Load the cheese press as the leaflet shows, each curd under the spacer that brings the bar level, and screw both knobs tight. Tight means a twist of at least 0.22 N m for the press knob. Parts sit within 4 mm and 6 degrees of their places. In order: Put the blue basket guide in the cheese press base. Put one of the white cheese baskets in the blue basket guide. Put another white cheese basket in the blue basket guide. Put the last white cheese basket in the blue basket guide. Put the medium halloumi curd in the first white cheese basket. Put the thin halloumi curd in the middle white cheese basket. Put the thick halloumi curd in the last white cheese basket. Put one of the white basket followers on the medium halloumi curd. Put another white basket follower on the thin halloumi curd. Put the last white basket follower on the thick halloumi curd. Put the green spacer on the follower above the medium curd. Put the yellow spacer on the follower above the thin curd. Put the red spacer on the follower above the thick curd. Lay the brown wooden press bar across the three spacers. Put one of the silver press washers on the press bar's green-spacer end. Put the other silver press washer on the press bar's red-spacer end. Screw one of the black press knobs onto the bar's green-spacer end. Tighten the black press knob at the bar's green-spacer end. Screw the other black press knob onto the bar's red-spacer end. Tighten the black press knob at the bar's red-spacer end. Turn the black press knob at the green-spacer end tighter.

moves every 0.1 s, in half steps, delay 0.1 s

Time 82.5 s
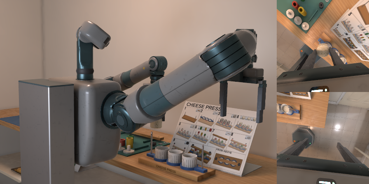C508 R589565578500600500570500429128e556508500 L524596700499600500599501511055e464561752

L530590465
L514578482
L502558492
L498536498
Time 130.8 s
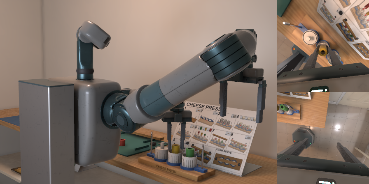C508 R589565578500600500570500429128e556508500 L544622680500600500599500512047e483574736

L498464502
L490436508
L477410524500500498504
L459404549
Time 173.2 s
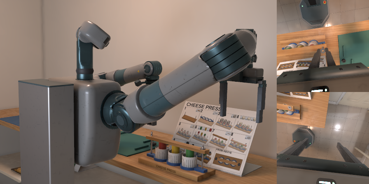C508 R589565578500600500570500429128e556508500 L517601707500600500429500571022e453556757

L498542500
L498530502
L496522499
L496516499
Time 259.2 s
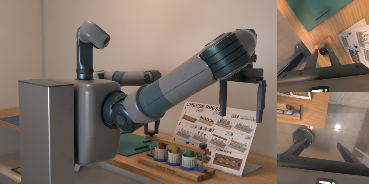C508 R589565578500600500570500429128e556508500 L517611707500600500593500536043e450553758

L500464498
L513442484500504500500
L539432461500508500506
L564436437500512500505
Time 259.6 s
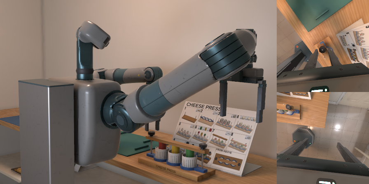C508 R589565578500600500570500429128e556508500 L518606706500600499594500535045e451550757

L584446419500514500500
L592458410500518500503
L594466409500520498500
L594474407500520498500
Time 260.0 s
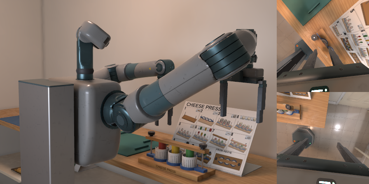C508 R589565578500600500570500429128e556508500 L532597693499600500596501527051e466544749

L594480407500522498500
L597486405500522498500
L599492404498522498500
L599498404498520498505
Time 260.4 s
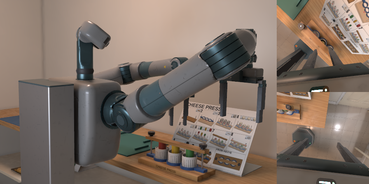C508 R589565578500600500570500429128e556507500 L548594678499600500599501515051e484541735

L599506406498520498500
L592516410500518498496
L584530419501516496500
L564540435501512496500
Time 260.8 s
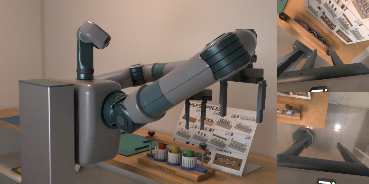C508 R589565578500600500570500429128e556507500 L564595662499600499600501504052e499541718

L541548461
L520542482500504498500
L507530495
L500516498
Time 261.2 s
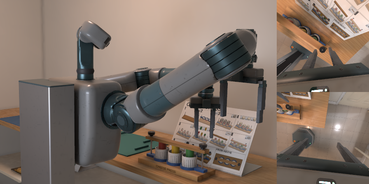C508 R589565578500600500570500429128e556507500 L571602655499600500600501500052e505545709

hold
hold
hold
hold
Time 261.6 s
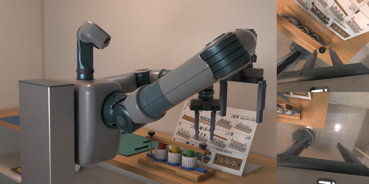C508 R589565578500600500570500429128e556507500 L572604655500600500600500500052e506546708

hold
L495506497500496500500
L490520490500488498500
L488530487500484498500
L490534490
L493530496
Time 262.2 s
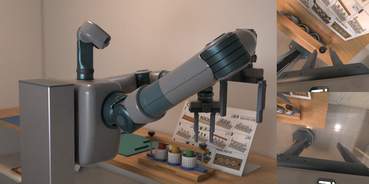C508 R589565578500600500570500429128e556507500 L571607654500600500600500504052e506548709

L494520499
L496510499498500500468
hold
hold
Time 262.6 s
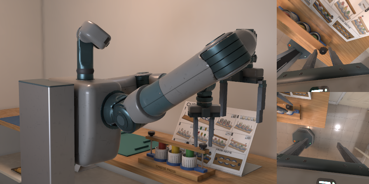C508 R589565578500600500570500429128e556507500 L570611653500600500600500507037e506550709

hold
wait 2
L496500499500528500500
L496500499500556500500
L496500499500578500500
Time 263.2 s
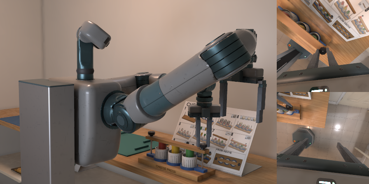C508 R589565578500600500570500429128e556507500 L570611653500600500600500504031e506550709

L496500499500582500500
L496500499500570500500
L496500499500554500500
L498500500500540500500
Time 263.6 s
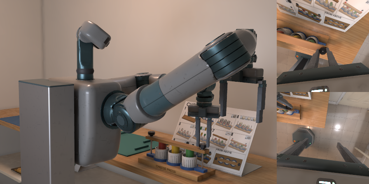C508 R589565578500600500570500429128e556507500 L570611653500600499593500463031e506551709

L498500500500532500500
L498500500500530500500
L498500500500530500500
L498500498500530500500
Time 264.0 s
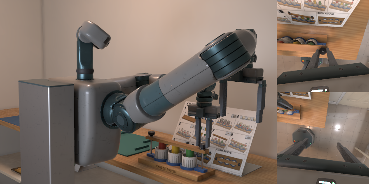C508 R589565578500600500570500429128e556507500 L570611653500600499583500445031e506551709

L498500498500530500500
L498500498500530500500
L498500498500530500500
L498500498500532500500
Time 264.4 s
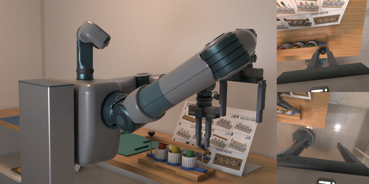C508 R589565578500600500570500429128e556507500 L570611653500600499573500432031e506551709

L498500498500532500500
L498500498500530500500
L498500498500530500500
L498500498500530500500
